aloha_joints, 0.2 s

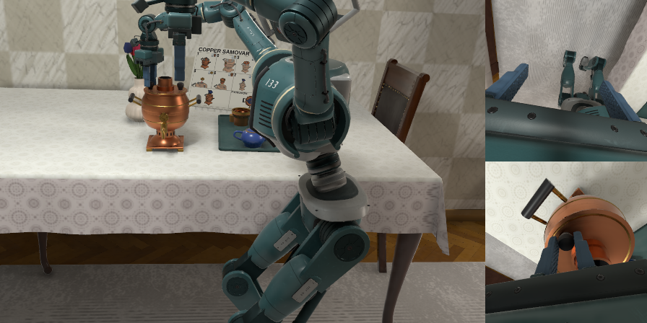R joints -33 134 6 69 -42 77 22, 470 -524 1022, 0 0 -100, -56 -83 0, 24. L joints -13 143 46 95 145 -101 40, 352 224 1230, 0 0 -100, 0 -100 0, 110. Torso joints 342. Base. Camera 335 1353 1466, -11 -92 -37, -99 9 5
[-0.224, 2.504, 0.802, 1.664, 2.531, -1.761, 0.698, 1.00, -0.579, 2.338, 0.102, 1.196, -0.741, 1.336, 0.391, 0.22, 0.342, 0.000, 0.000, 0.000]

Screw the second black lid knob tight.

[-0.224, 2.504, 0.802, 1.663, 2.531, -1.761, 0.698, 1.00, -0.580, 2.339, 0.103, 1.194, -0.740, 1.338, 0.391, 0.25, 0.342, 0.000, 0.000, 0.000]
